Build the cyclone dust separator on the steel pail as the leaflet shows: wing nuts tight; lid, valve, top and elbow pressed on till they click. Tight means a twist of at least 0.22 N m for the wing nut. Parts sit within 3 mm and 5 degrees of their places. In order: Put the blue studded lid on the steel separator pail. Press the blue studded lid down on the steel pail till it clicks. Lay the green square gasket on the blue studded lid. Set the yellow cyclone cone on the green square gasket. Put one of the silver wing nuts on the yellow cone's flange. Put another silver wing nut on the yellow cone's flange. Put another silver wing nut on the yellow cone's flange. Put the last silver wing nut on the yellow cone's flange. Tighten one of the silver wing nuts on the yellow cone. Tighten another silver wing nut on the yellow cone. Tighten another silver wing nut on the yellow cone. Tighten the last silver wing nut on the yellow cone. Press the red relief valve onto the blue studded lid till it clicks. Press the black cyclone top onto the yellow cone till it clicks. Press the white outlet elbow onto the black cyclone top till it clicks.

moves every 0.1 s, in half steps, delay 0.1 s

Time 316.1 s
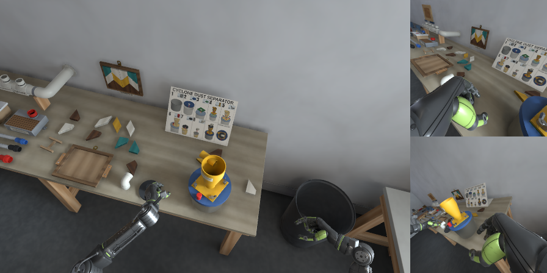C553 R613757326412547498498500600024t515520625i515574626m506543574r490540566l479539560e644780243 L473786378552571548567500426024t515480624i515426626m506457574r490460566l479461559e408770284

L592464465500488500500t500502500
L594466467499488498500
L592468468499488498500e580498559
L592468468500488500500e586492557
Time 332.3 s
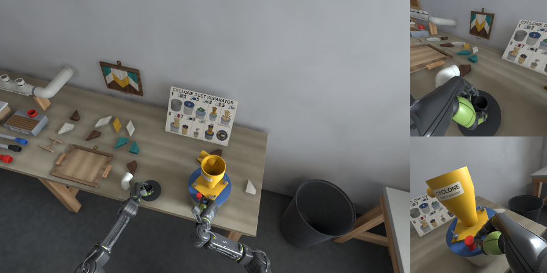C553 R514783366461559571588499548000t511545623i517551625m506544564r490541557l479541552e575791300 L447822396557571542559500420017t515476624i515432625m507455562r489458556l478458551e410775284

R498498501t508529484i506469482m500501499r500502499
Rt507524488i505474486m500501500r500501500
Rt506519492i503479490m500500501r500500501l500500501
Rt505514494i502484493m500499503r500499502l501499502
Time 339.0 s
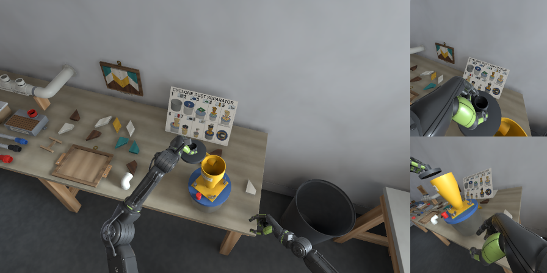C553 R573788336415553500501501600017t515524624i515570625m506544574r490541566l478540559e653755248 L503727400565571527540499408017t516476624i515432625m507455562r489458556l478458551e439731311

R519510470500488500500 L533502477500504500500
R510504480500492500500 L514502486
R503500490 L505502493500502500500
hold
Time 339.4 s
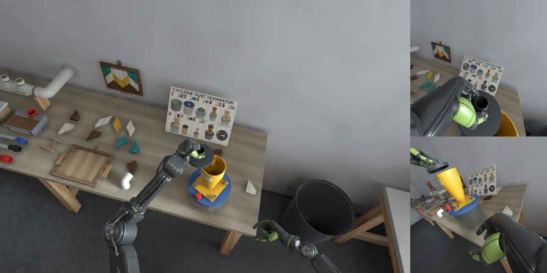C553 R577791331415553494493500600017t515524624i515570625m506544574r490541566l478540559e654749244 L510727396565571526537500407017t516476624i515432625m507455562r489458556l478458551e440731312

R499498496
R499498496
hold
hold
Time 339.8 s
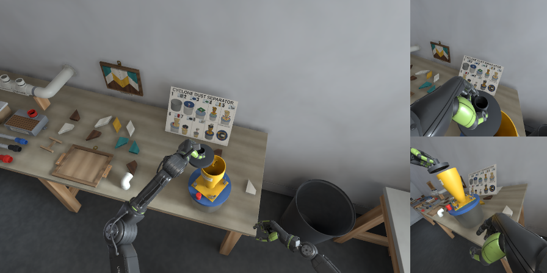C553 R577791331415553494493500600017t515524624i515570625m506544574r490541566l478540559e654749244 L511727396565571526537499407017t516476624i515432625m507455562r489458556l478458551e441731312

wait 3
R495496497 L493498495
hold
R496498495
hold
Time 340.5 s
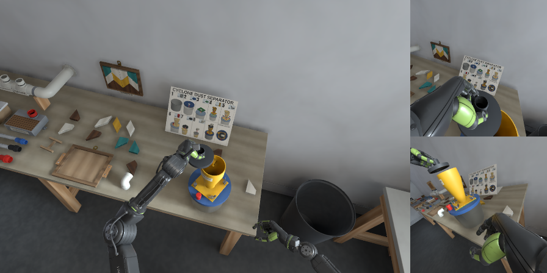C553 R576791330415553493493501600017t515524624i515570625m506544574r490541566l478540559e654749244 L510728396565571526537500407017t516476624i515432625m507455562r489458556l478458551e440732312

hold
L511500491
L527502486
L542504479
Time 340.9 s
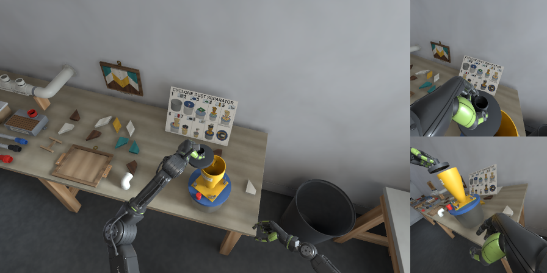C553 R576791330415553493493500600017t515524624i515570625m506544574r490541566l478540559e654749244 L511728396565571526537499407017t516476624i515432625m507455562r489458556l478458551e440732312

L551504475
L555508472
L550512476
L530516484
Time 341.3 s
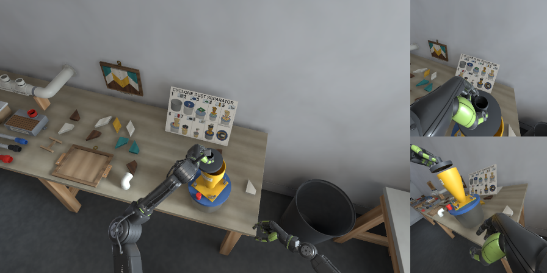C553 R576791330415553493493500600017t515524624i515570625m506544574r490541566l478540559e654749244 L522729391565571526537500407017t516476624i515432625m507455562r489458556l478458551e445732314

L509516493e500504500
L498512497
hold
L498500497501500502500
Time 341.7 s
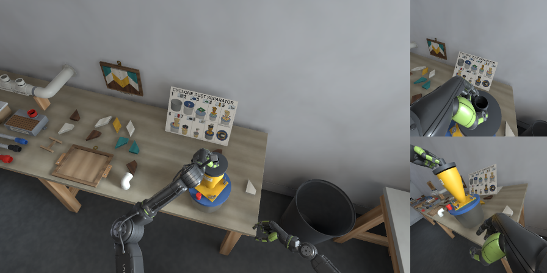C553 R576791330415553493493501600017t515524624i515570625m506544574r490541566l478540559e654749244 L526733389565571526537500407017t516476624i515432625m507455562r489458556l478458551e446733314

hold
hold
hold
L494496499
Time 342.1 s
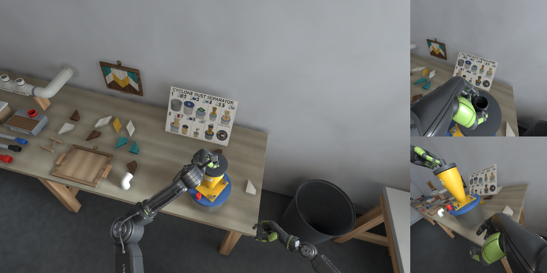C553 R576791330415553493493500600017t515524624i515570625m506544574r490541566l478540559e654749244 L526733389565572526537500407017t516476624i515432625m507455562r489458556l478458551e446733314

L493494501
hold
hold
hold
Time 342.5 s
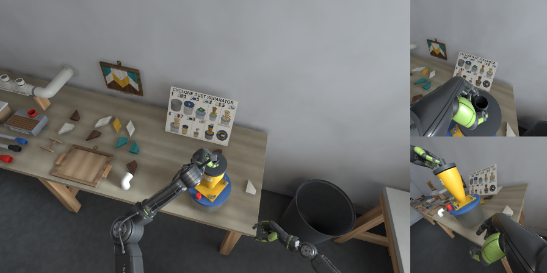C553 R576791330415553493493500600017t515524624i515570625m506544574r490541566l478540559e654749244 L525733390565571526537500407017t516476624i515432625m507455562r489458556l478458551e446733314

L497498500
L497500500
L499504498
L498506497
L498506497
